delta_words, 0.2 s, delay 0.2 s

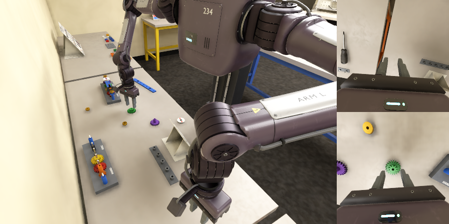R -223 649 938, 0 100 0, -85 0 53, 44. L 79 487 227, 0 100 0, -60 0 80, 28. Base. Camera 699, 0 60 80, 100 0 0

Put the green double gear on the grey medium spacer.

R down 26 away 2 tipaway 0 L left 1 B500500500
